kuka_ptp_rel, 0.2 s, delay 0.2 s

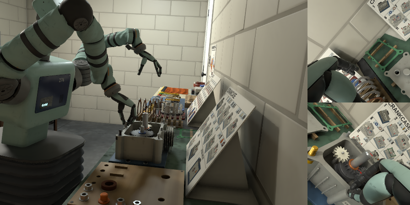R joints 141 26 -106 121 96 -71 141, 380 71 975, 0 0 -100, 99 15 0, 0, tips 12 32 104, 17 42 104, 4 49 105. L joints 89 136 -57 128 129 -79 54, 352 424 1132, 0 0 -100, -99 -16 0, 81, tips 13 10 103, 18 -89 104, 3 -90 105. Torso joints 202. Camera 741 -872 1241, -26 95 -18, 96 28 6

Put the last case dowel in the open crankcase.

R: PTP_REL {A1 0.17, A2 0.24, A3 0.03, A4 0.41, A5 0.04, A6 -0.03, A7 0.17}
R: GRIP(0.0)
